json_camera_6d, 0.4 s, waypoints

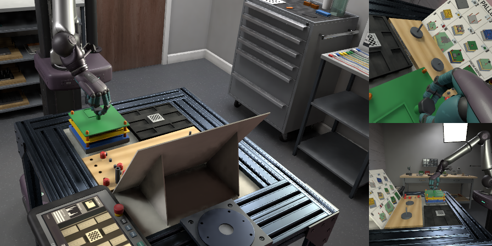R -294 -48 1303, -9 84 53, 89 31 -34, 22, tips 15 27 124, 24 64 125, 6 64 126, -10 43 56, -22 42 51. Base. Camera 1643, 9 -84 -53
{"arm": {"position": [-0.294, -0.048, 1.303], "rotation": [0.449, -0.443, 0.776, 0.888, 0.312, -0.337], "gripper": 0.022, "thumb": [0.015, 0.027, 0.124], "index": [0.024, 0.064, 0.125], "middle": [0.006, 0.064, 0.126], "ring": [-0.010, 0.043, 0.056], "little": [-0.022, 0.042, 0.051]}, "base": [0.000, 0.000, 0.000]}

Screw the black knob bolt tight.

{"arm": {"position": [-0.293, -0.048, 1.304], "rotation": [0.817, -0.241, 0.524, 0.568, 0.488, -0.662], "gripper": 0.007, "thumb": [0.018, 0.044, 0.120], "index": [0.023, 0.058, 0.123], "middle": [0.006, 0.056, 0.123], "ring": [-0.011, 0.043, 0.056], "little": [-0.021, 0.042, 0.051]}, "base": [0.000, 0.000, 0.000]}
